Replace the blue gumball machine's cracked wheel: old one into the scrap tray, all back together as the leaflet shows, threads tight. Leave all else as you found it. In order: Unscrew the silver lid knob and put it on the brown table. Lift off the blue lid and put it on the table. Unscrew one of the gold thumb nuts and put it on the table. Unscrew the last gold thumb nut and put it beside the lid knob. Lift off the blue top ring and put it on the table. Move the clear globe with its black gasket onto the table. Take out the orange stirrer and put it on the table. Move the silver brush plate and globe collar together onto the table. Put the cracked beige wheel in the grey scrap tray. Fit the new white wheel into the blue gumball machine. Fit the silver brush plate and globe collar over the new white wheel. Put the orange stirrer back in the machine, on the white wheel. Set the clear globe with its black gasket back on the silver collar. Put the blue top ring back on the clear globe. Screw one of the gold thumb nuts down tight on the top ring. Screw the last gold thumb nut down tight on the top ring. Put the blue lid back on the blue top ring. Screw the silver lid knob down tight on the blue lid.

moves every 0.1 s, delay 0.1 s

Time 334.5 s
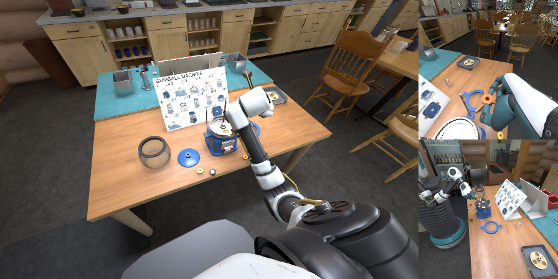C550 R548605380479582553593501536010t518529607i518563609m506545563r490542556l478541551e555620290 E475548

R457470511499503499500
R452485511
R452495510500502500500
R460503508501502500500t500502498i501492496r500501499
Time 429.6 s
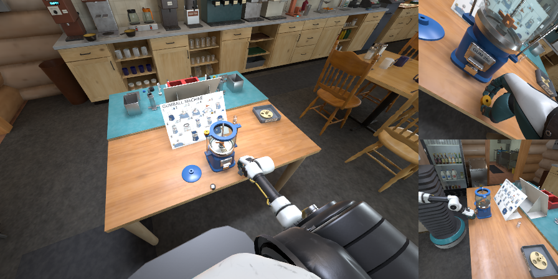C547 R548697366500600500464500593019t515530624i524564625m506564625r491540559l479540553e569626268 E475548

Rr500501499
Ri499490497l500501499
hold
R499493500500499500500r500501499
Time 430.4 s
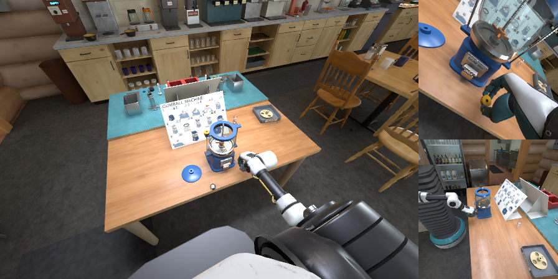C547 R548688367500600500460500592019t515530624i524564625m507564625r490542556l478542551e572624269 E475548

R497443508500491500500
R498441507500491500500
R498441508500491500500
R497440508500491500500
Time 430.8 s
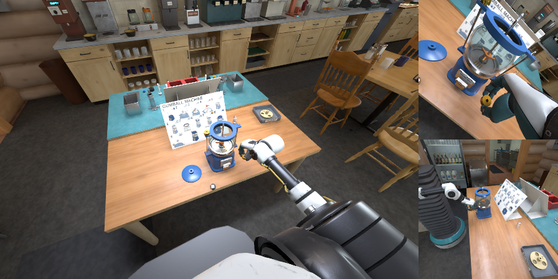C547 R547667370500600500450500587019t515530624i524564625m507564625r490542556l478542551e583617273 E475548

R496441508499491500500
R495442509499491500500
R494443512500490500500
R493450517500489501500
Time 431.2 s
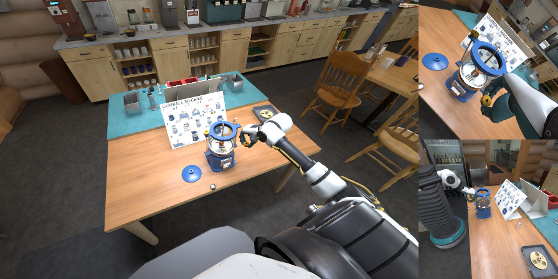C547 R546644374500600500440500580019t515530624i525564625m507564625r490542556l478542551e593605281 E475548

R493460522500487501500
R492472527499483500500
R491481529500477500500
R489490531500473500500
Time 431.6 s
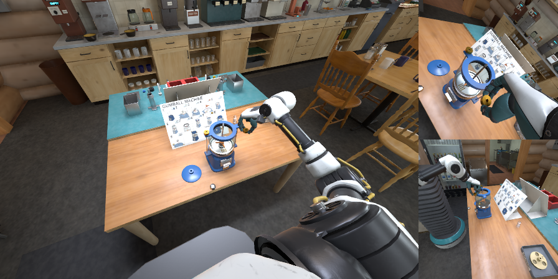C547 R544631383500600499425501566019t515530624i525564625m507564625r490542556l478542551e589600293 E475548

R489496533501473500500t503517495m499493497r500501500
R488500532500474500500
R490502527501478500500
R492503519501484500500
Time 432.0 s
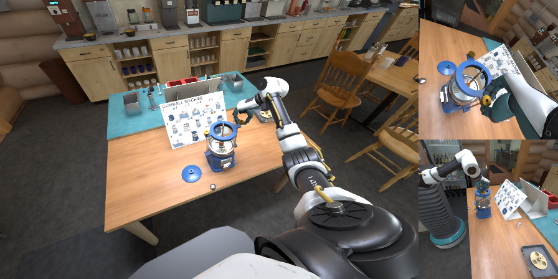C548 R540630395499600499407500536018t516530624i525564625m506564625r490543556l478542551e569599310 E475548

R497502509501491499500
R499499502
hold
hold
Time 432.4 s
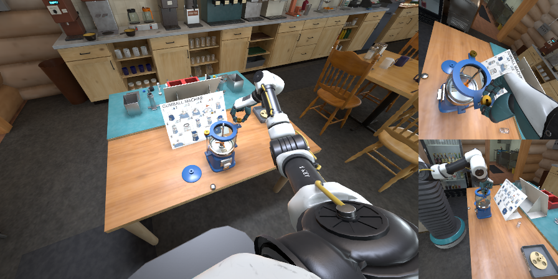C548 R539631399500600500403500525018t516530624i525564625m506563624r490543556l478542551e559593318 E475548

hold
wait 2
R500497497
hold
hold
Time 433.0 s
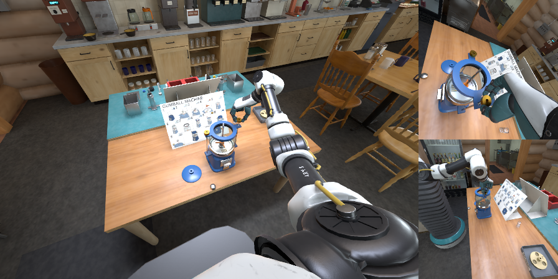C548 R539631399500600500403500525018t516530624i525564625m506563624r490543556l478542551e559593318 E475548

hold
R499502498
R499505498
R499507497
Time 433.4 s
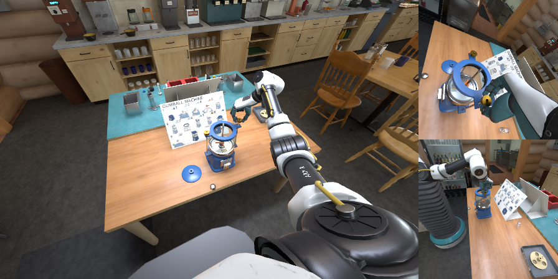C548 R539631399500600500403500525018t516530624i525564625m506563624r490543556l478542551e559594318 E475548

R499506498
R499505498
R500505498t501517495
hold
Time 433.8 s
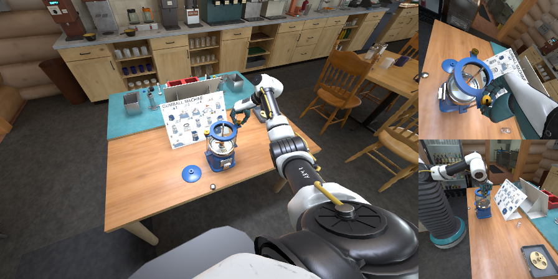C548 R539635399500600500403500525018t516530624i525564625m506563624r490543556l478542551e559595317 E475548

hold
hold
R500499499500518500500i497489497
R500499499500536500500t500518494
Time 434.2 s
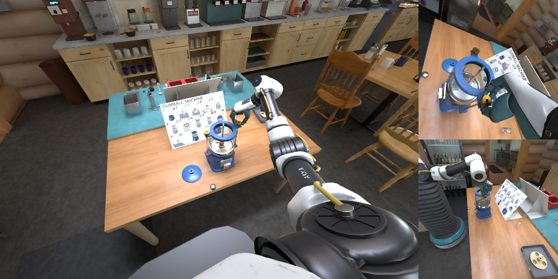C548 R539636399500600500403500525018t516530624i525564625m506563624r490543556l478542551e559595317 E475548

R500499498500548500500
R500499498500551500500
R499499499500552500500
R499499499500555500500
